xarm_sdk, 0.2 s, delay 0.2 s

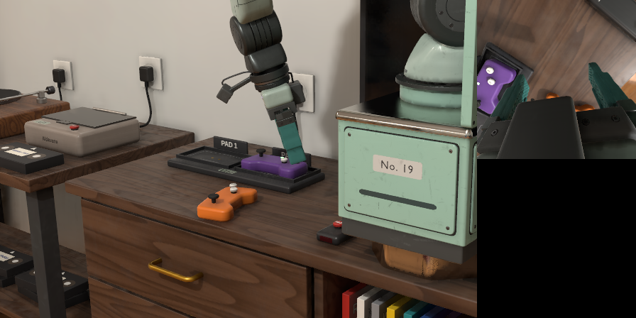R 316 -50 110, -19 -20 -96, -71 71 -1, 93. Camera -545 1039 487, 65 -71 -27, -74 -67 -4
arm.set_servo_cartesian([316.1, -50.1, 109.8, -179.5, -15.9, -135.2])
arm.set_gripper_position(844)

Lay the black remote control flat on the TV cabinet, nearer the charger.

arm.set_servo_cartesian([245.4, 1.6, 106.3, -180.0, -25.4, -109.2])
